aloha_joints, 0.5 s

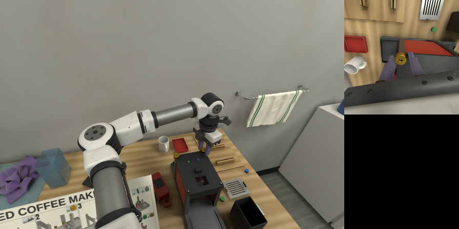R joints -21 94 85 104 84 94 169, 662 -256 187, 0 0 -100, -95 -30 0, 31. Torso joints 669. Base. Camera 256 -20 679, 80 -19 -57, -23 -97 0
[-0.368, 1.648, 1.476, 1.817, 1.468, 1.642, 2.947, 0.28, 0.669, 0.000, 0.000, 0.000]

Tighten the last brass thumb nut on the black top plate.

[-0.370, 1.653, 1.485, 1.820, 1.469, 1.631, 2.413, 0.28, 0.671, 0.000, 0.000, 0.000]
